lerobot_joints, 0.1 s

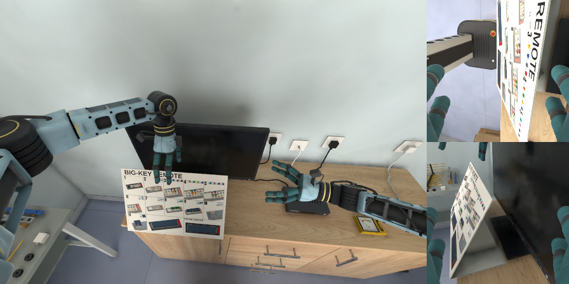R joints 64 63 -106 88 13 48 135, 476 -163 1109, 27 95 -17, 96 -28 0, 112, tips 19 -66 131, 19 66 131, -19 67 131, -19 -66 131. L joints 86 39 -95 84 -80 94 46, 467 192 1142, -31 0 -95, 95 1 -31, 103, tips 19 60 132, 19 -60 131, -19 -60 132, -19 60 131. Torso joints 930. Base. Head 6 46. Camera 136 7 1631, 69 7 -72, 10 -99 0
{"right_j1.pos": 64.0, "right_j2.pos": 63.1, "right_j3.pos": -106.3, "right_j4.pos": 88.2, "right_j5.pos": 13.2, "right_j6.pos": 47.7, "right_j7.pos": 134.5, "right_grip.pos": 100, "right_thumb_x.pos": 18.6, "right_thumb_y.pos": -65.8, "right_thumb_z.pos": 131.3, "right_index_x.pos": 18.6, "right_index_y.pos": 65.8, "right_index_z.pos": 131.1, "right_middle_x.pos": -18.6, "right_middle_y.pos": 66.6, "right_middle_z.pos": 131.4, "right_ring_x.pos": -18.6, "right_ring_y.pos": -65.9, "right_ring_z.pos": 131.0, "left_j1.pos": 85.8, "left_j2.pos": 39.3, "left_j3.pos": -95.3, "left_j4.pos": 84.4, "left_j5.pos": -79.8, "left_j6.pos": 94.2, "left_j7.pos": 45.6, "left_grip.pos": 92, "left_thumb_x.pos": 18.5, "left_thumb_y.pos": 59.9, "left_thumb_z.pos": 131.6, "left_index_x.pos": 18.6, "left_index_y.pos": -59.6, "left_index_z.pos": 131.0, "left_middle_x.pos": -18.6, "left_middle_y.pos": -60.0, "left_middle_z.pos": 131.5, "left_ring_x.pos": -18.6, "left_ring_y.pos": 60.1, "left_ring_z.pos": 131.3, "t1.pos": 929.6, "forward.pos": 0.0, "left.pos": 0.0, "turn_left.pos": 0.0, "pan.pos": 5.8, "tilt.pos": 45.8}

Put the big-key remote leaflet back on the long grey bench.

{"right_j1.pos": 64.0, "right_j2.pos": 63.2, "right_j3.pos": -106.3, "right_j4.pos": 88.2, "right_j5.pos": 13.2, "right_j6.pos": 47.7, "right_j7.pos": 134.5, "right_grip.pos": 100, "right_thumb_x.pos": 18.6, "right_thumb_y.pos": -65.8, "right_thumb_z.pos": 131.3, "right_index_x.pos": 18.6, "right_index_y.pos": 65.7, "right_index_z.pos": 131.2, "right_middle_x.pos": -18.6, "right_middle_y.pos": 66.6, "right_middle_z.pos": 131.4, "right_ring_x.pos": -18.6, "right_ring_y.pos": -65.8, "right_ring_z.pos": 131.1, "left_j1.pos": 84.2, "left_j2.pos": 36.9, "left_j3.pos": -96.0, "left_j4.pos": 79.9, "left_j5.pos": -81.8, "left_j6.pos": 91.9, "left_j7.pos": 43.3, "left_grip.pos": 74, "left_thumb_x.pos": 18.5, "left_thumb_y.pos": 48.9, "left_thumb_z.pos": 131.6, "left_index_x.pos": 18.6, "left_index_y.pos": -47.6, "left_index_z.pos": 131.1, "left_middle_x.pos": -18.6, "left_middle_y.pos": -49.0, "left_middle_z.pos": 131.5, "left_ring_x.pos": -18.6, "left_ring_y.pos": 49.1, "left_ring_z.pos": 131.3, "t1.pos": 929.6, "forward.pos": 0.2, "left.pos": 0.0, "turn_left.pos": 0.0, "pan.pos": 5.8, "tilt.pos": 45.8}
